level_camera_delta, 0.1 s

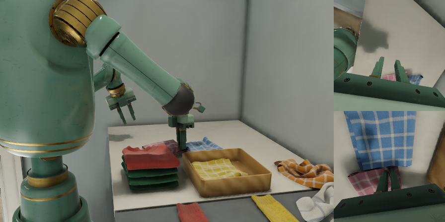R 59 396 1075, 6 99 -10, 49 -12 -87, 8. L -156 330 1213, 29 94 20, 89 -34 29, 30. Base. Camera 1222, 0 24 97, 100 -1 0

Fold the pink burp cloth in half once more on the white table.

R510497482500499500512 L500500500 B500500500
